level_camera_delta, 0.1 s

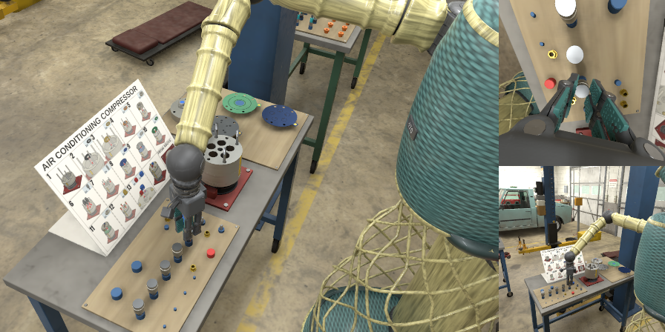R -97 922 716, 0 100 -1, -65 1 76, 22. Camera 991, 5 69 72, 100 -7 0

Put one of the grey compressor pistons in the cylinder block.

R500493500500500500478
